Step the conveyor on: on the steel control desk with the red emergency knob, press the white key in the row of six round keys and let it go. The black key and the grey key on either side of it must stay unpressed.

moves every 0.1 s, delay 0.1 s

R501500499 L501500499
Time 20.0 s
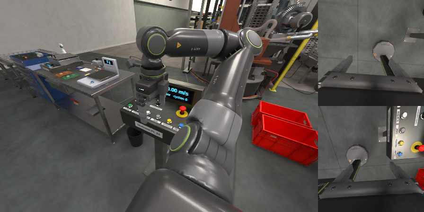C537 R494563328500600500552500586110e564517348 L399564193500600500552500585110e438481137

R500499501
R495498506500500502500
R487498516500500505500
R478498528500500508500e490528520
R472500541500501510500e488533522
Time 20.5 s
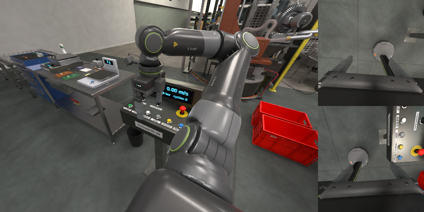C537 R489563334495600499551503586110e563518350 L399564193500600500552500585110e438481138

R469504551500503511500e486537521
R470511560501505510500e485543520 L501499498
R475520567501507508500e483549519
R482532569500510506500
R490544568499512503500 L501500499
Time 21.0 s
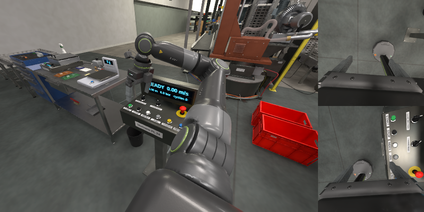C537 R474570366478597500557513581110e555540361 L399564193500600500552500585110e438482136

R499554562499512499500
R506561552498511495500
R512560540498510494500
R515554527498508493500
R514543516498506494500
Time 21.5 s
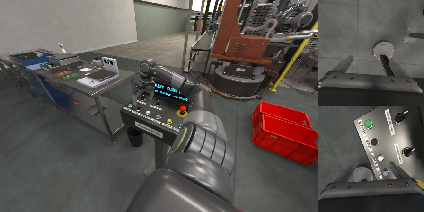C538 R476601395483598498573514566110e548568363 L400564193500600500552500585110e438481136

R510529508499504495500
R506514503
hold
hold
hold
hold
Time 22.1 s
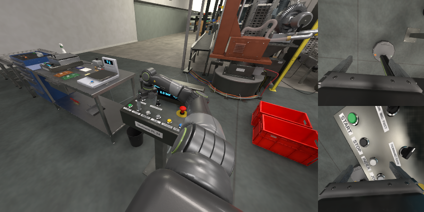C538 R480612399488599497577511563110e546577362 L400564193500600500552500585110e438481136

hold
R501498497
hold
R501498498
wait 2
R500499498500500500460
R500501498500500500460
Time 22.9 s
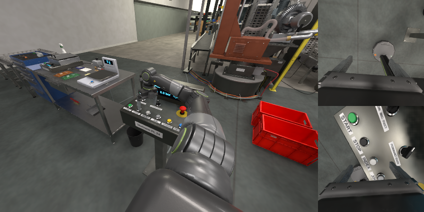C538 R480612399488599497577511563110e546577362 L400564193500600500552500585110e438481137

R501504499500500500460
R501505499
R500504498500500500460
R500504498500500500460
R501504499500500500460
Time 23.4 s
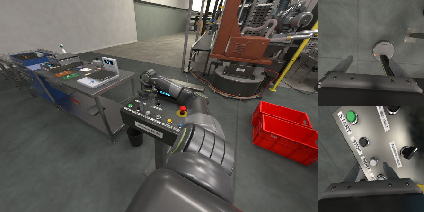C538 R480615399488599497577511563064e546578362 L400564193500600500552500585110e438481137

R501504499501500500460
R500505499501500500460
R500505498500500500472
R500504498
R500504499
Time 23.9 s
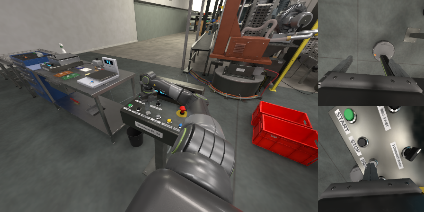C538 R480618399489599497577511563000e545580361 L400564193500600500552500585110e438481137

R501504499
R501504498
R500504498
R500504499
R500505499
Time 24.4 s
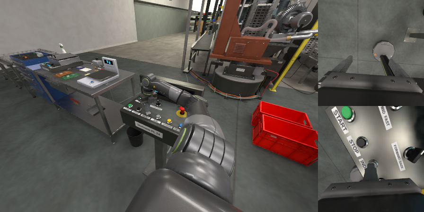C538 R479621399489599497577511563000e545582361 L400564193500600500552500585110e438481137

R500505498
R501504498
R501504498
R501505498
R501506498
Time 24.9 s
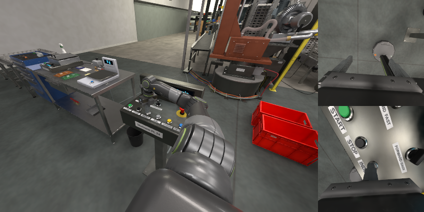C538 R479623399488599497577511563000e545584360 L400564193500600500552500585110e438481137

R501499499
hold
hold
hold
hold
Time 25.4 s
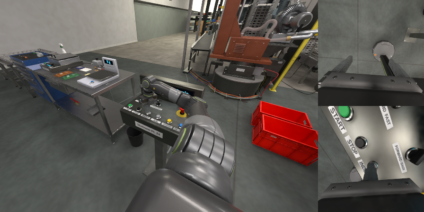C538 R479623399489599497577511563000e545584360 L399564193500600500552500585110e438481137

hold
R501486498
R500471498500500500540
R498460496500499500540
R496453492500498500540
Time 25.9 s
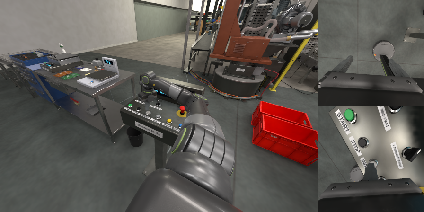C538 R479615399489599497577511563000e545580361 L400564193500600500552500585110e438481136

R494454487501497499540
R492459483501496499540
R493468484500497499540
R496477487500498499540
R498488492500498500540
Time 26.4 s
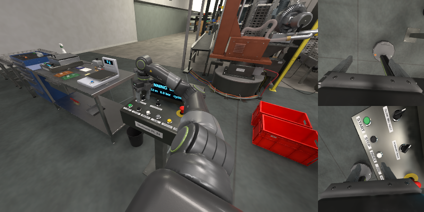C537 R476594392490599497573509567068e541571365 L400564193500600500552500585110e438481137

R500496496500499500535
hold
hold
hold
R501499499
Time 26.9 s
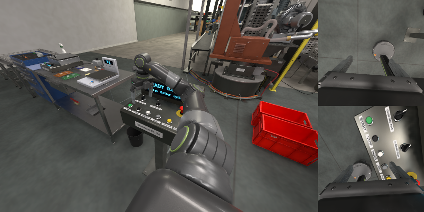C538 R475592391491600497573509568110e540570366 L400564193500600500552500585110e438481137

hold
hold
hold
hold
hold
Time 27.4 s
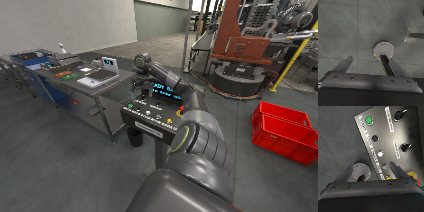C538 R475592391491600497573509568110e540570366 L400564193500600500552500585110e438481137

done
